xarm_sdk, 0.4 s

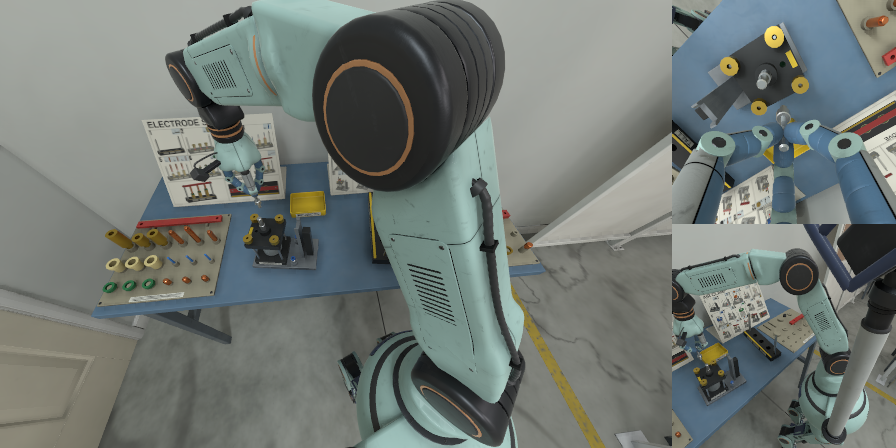R 481 209 1120, 0 0 -100, 100 6 0, 2, tips 0 -9 146, 8 4 146, -8 4 146. Base. Head -24 54. Camera 39 180 1520, 53 -24 -81, -41 -91 0
arm.set_servo_cartesian([481.3, 209.2, 1119.8, 180.0, 0.0, 93.6])
arm.set_gripper_position(13)
arm.move_thumb(0.0, -9.5, 145.8)
arm.move_index(7.9, 4.2, 146.3)
arm.move_middle(-7.8, 4.2, 146.4)
base.move(0.0, 0.0, 0.0)
head.move(-24.0, 54.3)

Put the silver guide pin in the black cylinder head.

arm.set_servo_cartesian([460.1, 240.1, 1106.0, 179.8, -0.4, 93.6])
arm.set_gripper_position(0)
arm.move_thumb(0.0, 2.0, 139.4)
arm.move_index(-7.9, -4.8, 135.6)
arm.move_middle(8.3, -4.8, 135.8)
base.move(0.1, -0.1, 0.0)
